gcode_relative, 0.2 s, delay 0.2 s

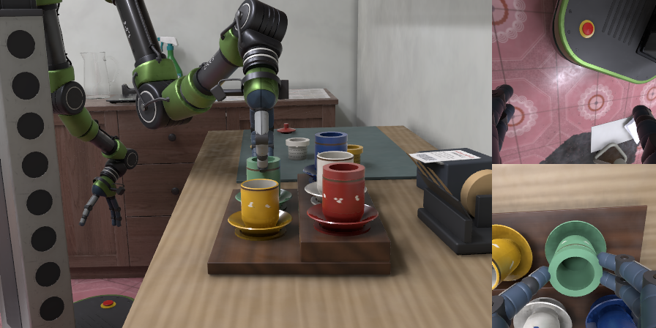R 52 -737 890, 0 0 -100, 67 74 0, 50, tips 0 -33 145, 12 33 146, -12 34 146. L 218 278 485, -28 -10 -95, -93 -23 30, 126, tips 0 75 145, 12 -74 147, -12 -74 147. Base. Camera -596 -1468 1114, 62 75 -23, 76 -65 -3

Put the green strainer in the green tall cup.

T1 G91 G1 X0.0 Y0.0 Z0.0 A0.0 B0.0 C0.0 S51.3
T1 M100 (thumb) 0.0 -13.6 3.1
T1 M100 (index) 0.0 12.0 1.7
T1 M100 (middle) 0.0 13.3 1.8
